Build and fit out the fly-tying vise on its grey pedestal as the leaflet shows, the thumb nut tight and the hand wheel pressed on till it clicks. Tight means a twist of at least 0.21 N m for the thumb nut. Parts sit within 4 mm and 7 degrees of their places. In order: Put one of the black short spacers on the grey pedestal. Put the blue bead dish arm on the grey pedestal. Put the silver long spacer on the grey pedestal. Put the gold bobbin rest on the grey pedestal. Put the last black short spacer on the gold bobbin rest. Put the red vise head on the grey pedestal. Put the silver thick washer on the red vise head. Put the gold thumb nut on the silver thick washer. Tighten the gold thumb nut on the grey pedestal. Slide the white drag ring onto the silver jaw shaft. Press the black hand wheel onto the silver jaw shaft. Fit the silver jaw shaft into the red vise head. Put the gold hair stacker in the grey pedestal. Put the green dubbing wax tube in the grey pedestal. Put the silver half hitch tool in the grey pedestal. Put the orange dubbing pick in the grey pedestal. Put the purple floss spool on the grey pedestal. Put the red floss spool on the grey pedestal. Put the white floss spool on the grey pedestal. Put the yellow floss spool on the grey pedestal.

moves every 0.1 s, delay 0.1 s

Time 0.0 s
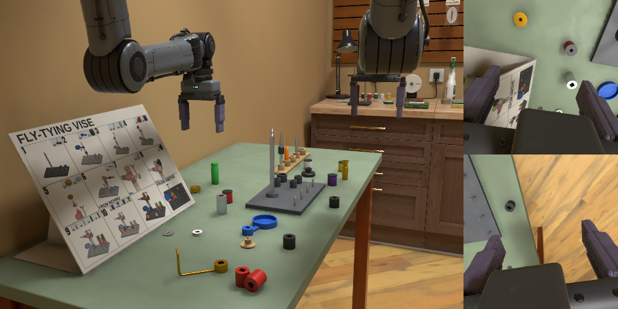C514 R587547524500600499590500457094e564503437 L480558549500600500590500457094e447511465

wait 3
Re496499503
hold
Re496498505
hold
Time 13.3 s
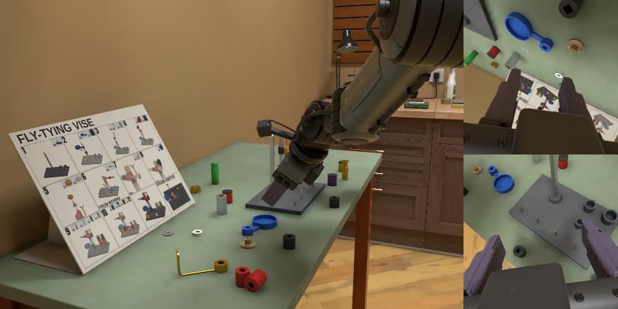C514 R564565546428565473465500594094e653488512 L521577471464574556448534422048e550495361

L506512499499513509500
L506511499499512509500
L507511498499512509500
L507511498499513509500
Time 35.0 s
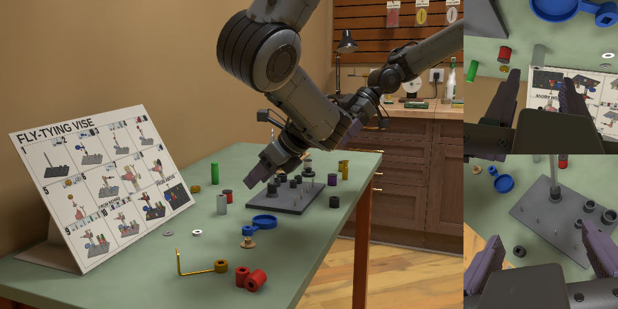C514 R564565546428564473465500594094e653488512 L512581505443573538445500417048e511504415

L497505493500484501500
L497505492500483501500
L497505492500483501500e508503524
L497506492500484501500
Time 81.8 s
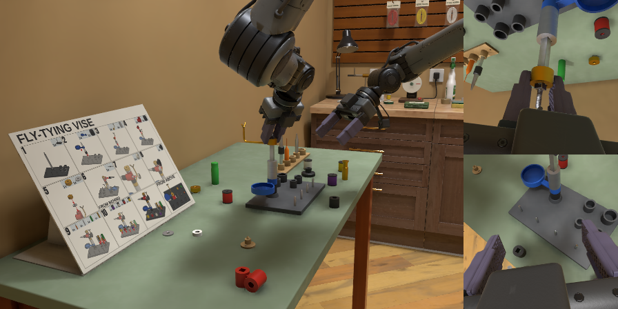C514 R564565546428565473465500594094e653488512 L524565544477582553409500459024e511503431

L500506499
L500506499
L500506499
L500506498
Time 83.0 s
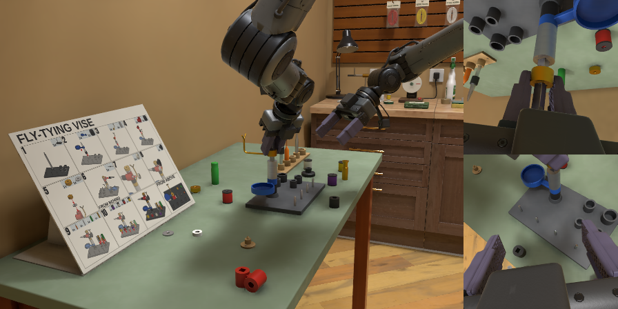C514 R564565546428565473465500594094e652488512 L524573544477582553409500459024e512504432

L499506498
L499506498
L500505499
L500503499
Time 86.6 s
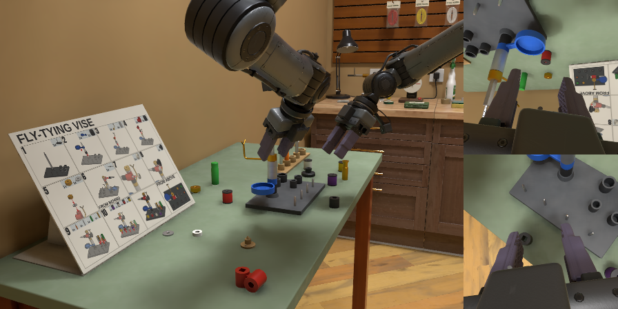C514 R565575539441578478466500594048e650487505 L522567507468582548417500445047e501496406

R501509494501500495500 L488512460500493500500
R502509494502500495500e503498500 L489512460500492500500
R501509493502500495500e503497500 L488511459500492500500
R501509493502500495500e502497500 L488511459500493500500
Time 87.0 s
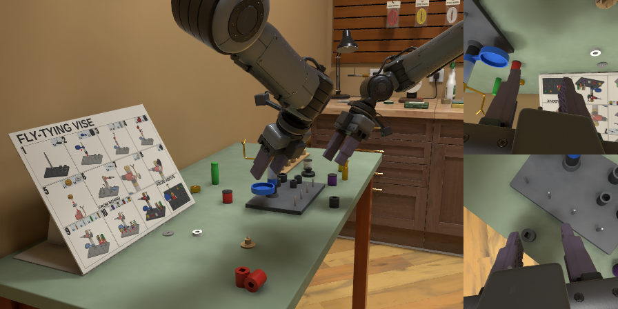C514 R565579536447583480466501594048e650487504 L517572489463582544423500436047e499490396

R500509494502500495500e501498500 L487512460500493500500e510496471
R500510494502500494500e501500500 L488512460500492500500e517500467
R500509494502500494500e501500500 L490513458499492500500e520499467
R500508494502500495500e501499500 L489513458499493501500e519496469
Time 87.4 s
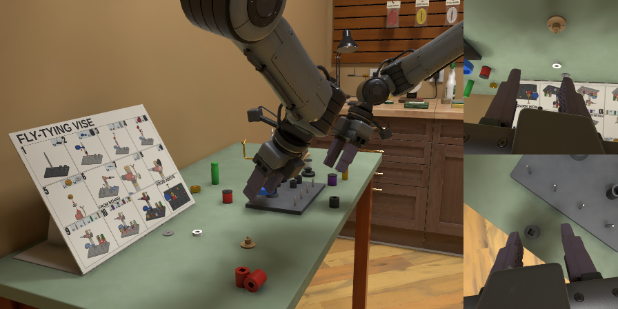C514 R566583534455587483466501594048e650486505 L512577471459582539431500427047e502487383

R500508494502500495500e501499501 L488514459500493501500
R501508494502500495500e501500502 L488514459500492500500
R501509495502500495500e501501502 L488514458500492500500
R502510494502501495500e500501502 L488512459500493500500
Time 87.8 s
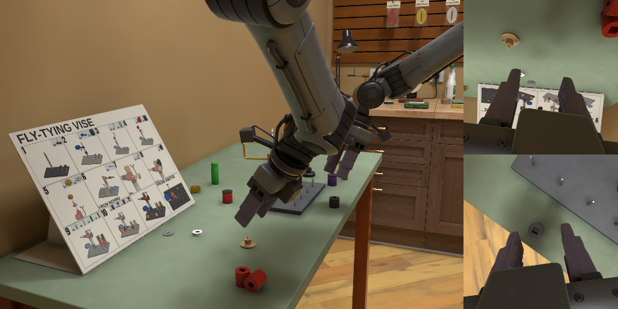C514 R566587531461591486466500594048e651486505 L507584452454582534440500420047e509484371

R501508494502501496500e501501504 L489509464500494500500
R500506495501500496500 L490507472500495500500
R501505497501500497500 L493506479500496500500
R500504498501500498500 L495505485500497500500
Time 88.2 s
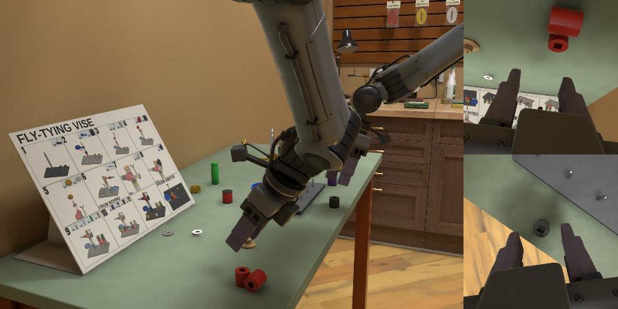C514 R566590529467594488467500594048e651487507 L503588438452582530447500415047e512480364

R501504499 L498505492500498500500
R500504501 L499505498
R500503501 L500504501
L500503500
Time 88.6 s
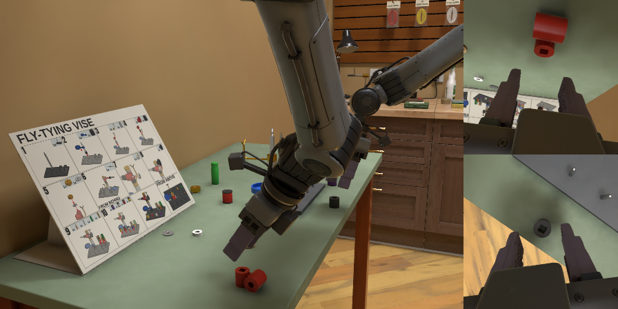C514 R567592529468594489467500594048e650487506 L502590435451582529449500414047e513480363

hold
hold
hold
R498506500
R496513499
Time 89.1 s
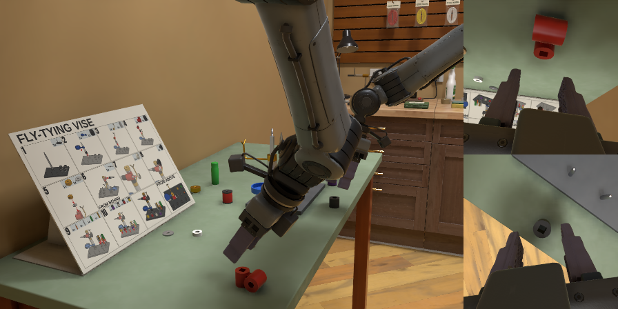C514 R566592528468594489467500594048e650488506 L502590435451582529449500414047e513480363

R494520499
R494523499
R495519499
R498512499
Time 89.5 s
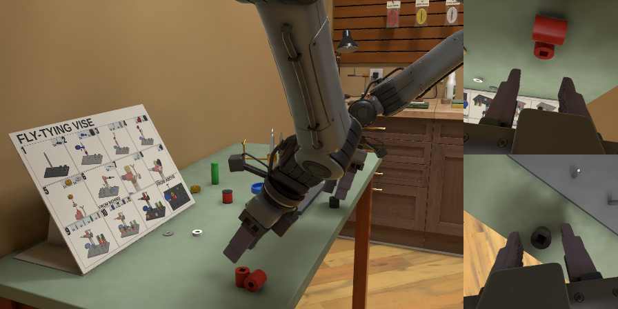C514 R564600528468594488467500594048e646492508 L502590435451582529449500414047e513480364

R500507500 L500500500
R500505500
R501503500
R501502500
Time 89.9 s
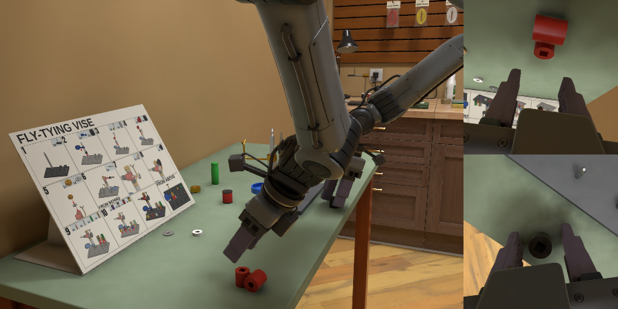C514 R564604528468594489467500594048e644494509 L502590435451582529449500414047e513480364

hold
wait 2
R500500500500500500460
R500500500500500500460
R500500500500500500460
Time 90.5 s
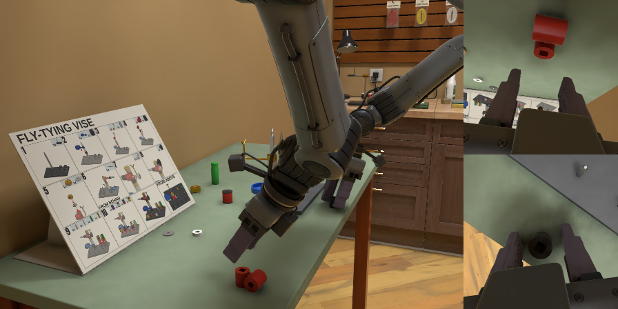C514 R564605528468594489467500594048e644494509 L502590435451582529449500414047e513480364

hold
hold
R500500500500500500468
hold
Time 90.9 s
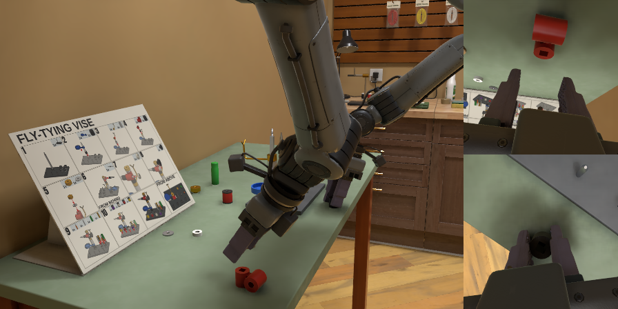C514 R564605528468594489467500594025e644494510 L502590435451582529449500414047e513480364

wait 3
Re504500509
Re510501526
Re513501538
R500500501e512501541
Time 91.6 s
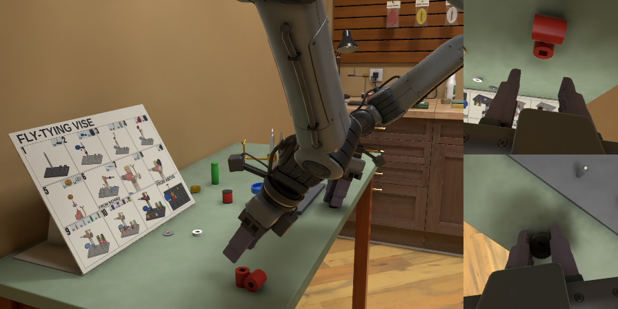C514 R564605528468594489467500594025e646495515 L502590434451582529449500414047e513480364

Re509501542
Re505501543
Re502501543
Re499500542
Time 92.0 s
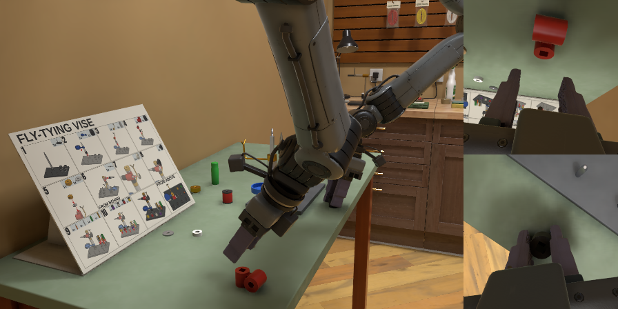C514 R564605528468594489467500594025e650495533 L502590435451582529449500414047e513480364

Re496500541
R500500499e492500541
Re490500540
Re487499538
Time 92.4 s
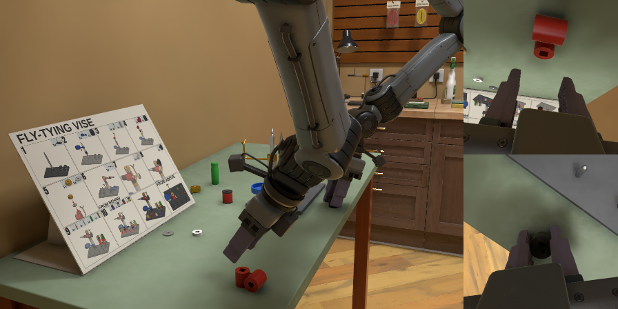C514 R564605528468594489467500594025e648495552 L502590435451582529449500414047e513480364

Re485499536
Re483499534
Re481499532
Re480499530
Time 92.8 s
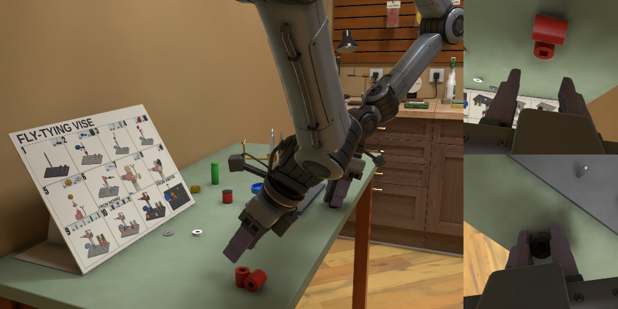C514 R564605528468594489467500594025e641495568 L502590435451582529449500414047e513480364

Re479499528
R500498500e480498524
R500492500
R500484500
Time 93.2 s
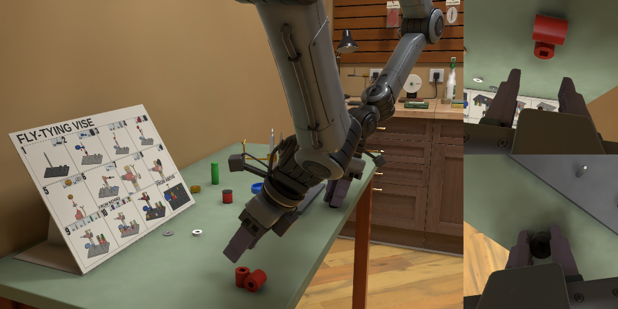C514 R564604528468594489467500594025e632494580 L502590435451582529449500414047e513480363

R502474500e503487514
R502466502
R500463502
R498464501
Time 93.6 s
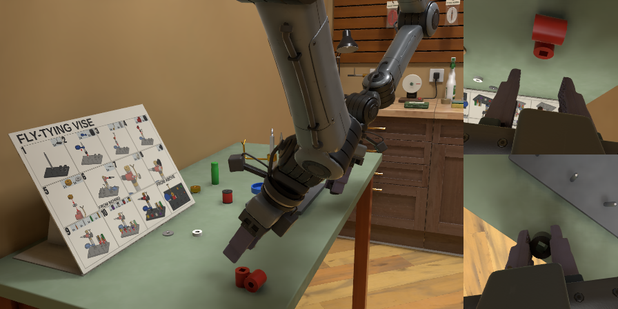C514 R564593528468594489467500594025e633488586 L502590435451582529449500414047e513480364

R493466502500501500500
R488467504
R483468505500502500500
R480470506500502500500
